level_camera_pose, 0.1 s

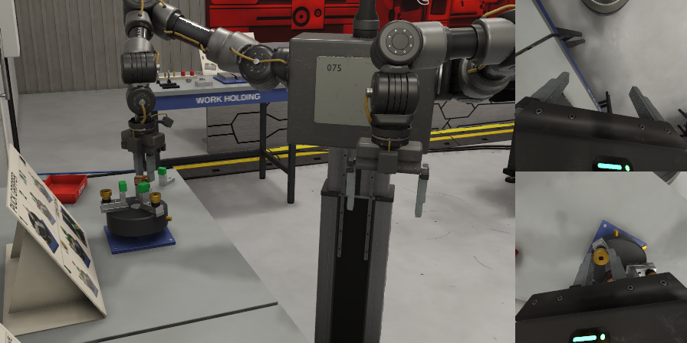R -295 507 1418, 0 100 0, 88 0 -48, 27. L 234 395 952, 0 100 0, 97 0 -25, 110. Base. Camera 651, 0 33 94, 100 -1 0
R426627605500600500588500452027 L558599488500600500597500475110 B500500500

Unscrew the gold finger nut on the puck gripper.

R426627605500600500600500506000
